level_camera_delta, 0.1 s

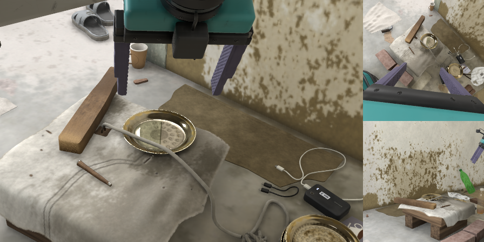R 10 301 511, -7 88 47, 99 1 14, 114. Camera 800, 5 58 82, 100 -8 0

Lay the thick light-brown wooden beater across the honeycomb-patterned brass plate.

R478530535503504500482
